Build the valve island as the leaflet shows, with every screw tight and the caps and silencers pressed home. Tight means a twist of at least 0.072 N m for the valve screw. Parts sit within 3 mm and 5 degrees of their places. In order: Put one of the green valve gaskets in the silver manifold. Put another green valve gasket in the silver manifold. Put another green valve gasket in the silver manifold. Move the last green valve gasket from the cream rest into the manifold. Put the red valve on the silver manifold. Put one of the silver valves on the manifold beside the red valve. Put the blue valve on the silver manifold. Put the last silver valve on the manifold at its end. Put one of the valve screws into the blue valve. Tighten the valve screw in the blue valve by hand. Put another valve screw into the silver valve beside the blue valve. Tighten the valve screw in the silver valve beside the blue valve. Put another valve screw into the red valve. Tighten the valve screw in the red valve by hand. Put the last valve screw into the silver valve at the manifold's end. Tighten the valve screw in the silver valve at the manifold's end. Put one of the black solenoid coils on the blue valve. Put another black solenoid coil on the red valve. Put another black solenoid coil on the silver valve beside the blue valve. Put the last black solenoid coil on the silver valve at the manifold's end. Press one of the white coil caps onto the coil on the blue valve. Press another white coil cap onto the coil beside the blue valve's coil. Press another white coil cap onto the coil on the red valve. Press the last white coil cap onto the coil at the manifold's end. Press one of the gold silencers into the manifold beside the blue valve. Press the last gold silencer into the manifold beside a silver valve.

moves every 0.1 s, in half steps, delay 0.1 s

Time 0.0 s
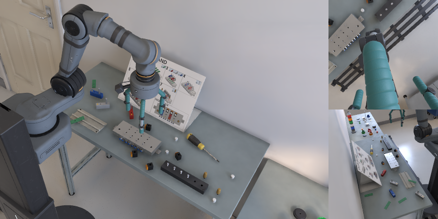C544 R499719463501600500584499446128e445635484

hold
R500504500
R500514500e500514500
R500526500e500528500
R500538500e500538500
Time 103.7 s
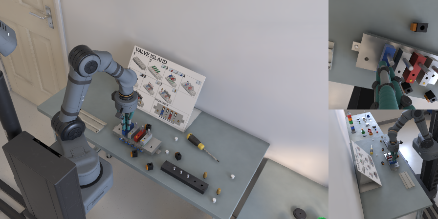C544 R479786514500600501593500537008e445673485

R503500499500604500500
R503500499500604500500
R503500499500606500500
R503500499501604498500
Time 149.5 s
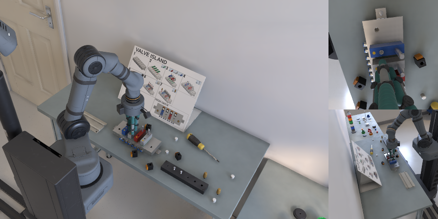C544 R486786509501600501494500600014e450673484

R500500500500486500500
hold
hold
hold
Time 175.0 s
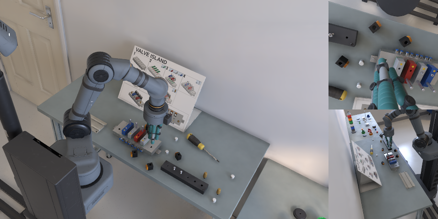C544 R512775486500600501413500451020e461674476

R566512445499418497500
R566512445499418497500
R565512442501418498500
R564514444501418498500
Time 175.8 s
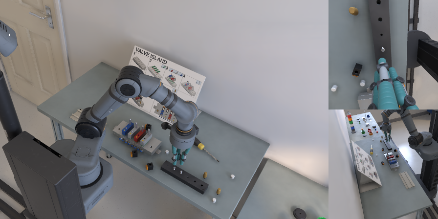C544 R540782462500600501514501401020e488681468

R513526490500486500500
R503514497
R500504500
hold
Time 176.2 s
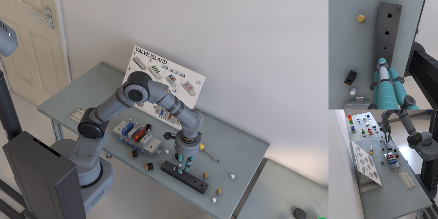C544 R544787458500600501530501405020e493684466

R500500500
R500502500
R500512500
R500522500498500499500
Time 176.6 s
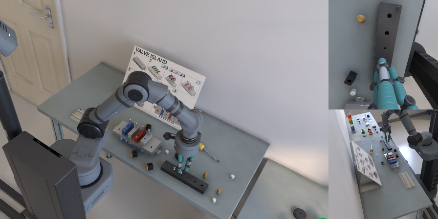C544 R544787459500600501529501404020e493684466

R500524500
R500520500
hold
R500504500
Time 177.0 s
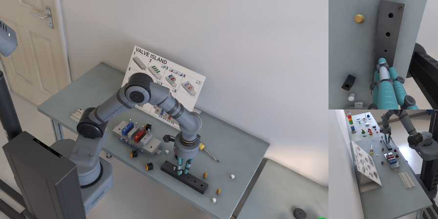C544 R544792459500600500529500404020e495686466

hold
R500500500500500500487
hold
hold
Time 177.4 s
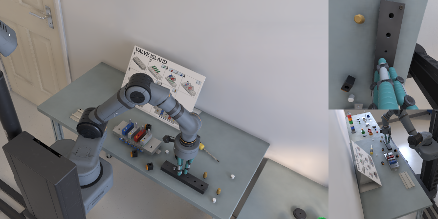C544 R544792459501600500530500404012e495686466

hold
hold
hold
R500500500500500500497
hold
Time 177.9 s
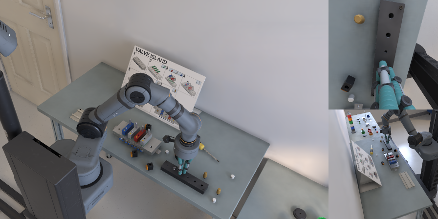C544 R544792459501600500529500404008e495686466

hold
hold
hold
R500484500
R500468500
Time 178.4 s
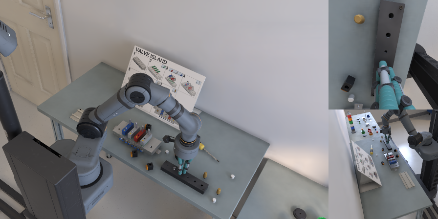C544 R544792459501600500529500404008e495686466

R500458500
R497454503500496500500
R482450517500476500500
R466450530500452500500
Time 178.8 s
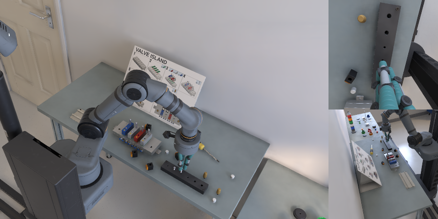C544 R543782459501600500533500405008e489681467

R455462542500432500500
R449478546499422502500
R448488548499418502500
R448490548499418502500e451492521
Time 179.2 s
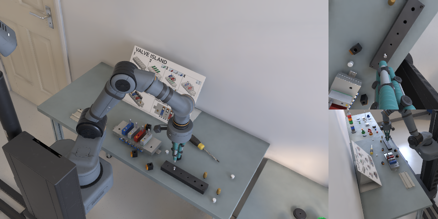C544 R534775467502600500570499429008e480677471

R446490547499416502500
R446492547499416502500
R448492548499418502500
R449492546501418503500
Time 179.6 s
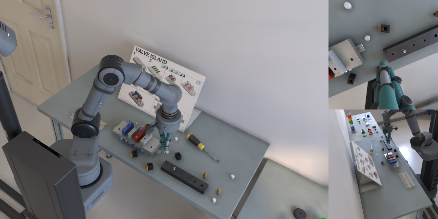C544 R523773477501600500599498484008e469674474

R446490547502418501500
R446492547500418500500
R446492547499418502500
R448492548499418502500
